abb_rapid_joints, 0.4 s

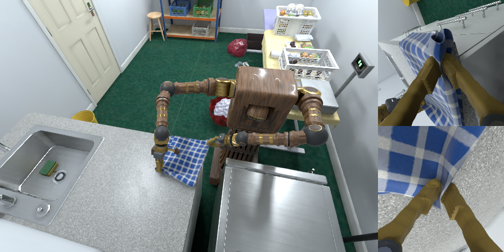R joints 116 71 63 91 -95 -59 111, 558 -483 946, 50 -4 -87, 87 1 50, 3. L joints 104 -4 70 96 -74 -17 85, 339 -252 926, -9 -78 -62, 7 62 -78, 2. Torso joints 333. Camera 876 -213 1796, -58 -17 -79, -23 97 -4
T_ROB_R: MoveAbsJ [115.6,71.3,63.2,90.6,-94.8,-58.9,111.1], vmax, fine, tool0;
T_ROB_R: g_MoveTo 3.3;
T_ROB_L: MoveAbsJ [104.1,-3.7,69.6,96.0,-74.2,-16.7,85.1], vmax, fine, tool0;
T_ROB_L: g_MoveTo 2.1;
Set_torso [332.5];

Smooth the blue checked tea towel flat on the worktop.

T_ROB_R: MoveAbsJ [115.6,71.3,63.2,90.5,-94.7,-58.9,111.0], vmax, fine, tool0;
T_ROB_R: g_MoveTo 0.0;
T_ROB_L: MoveAbsJ [100.8,0.2,66.8,99.5,-77.1,-5.7,83.2], vmax, fine, tool0;
T_ROB_L: g_MoveTo 0.0;
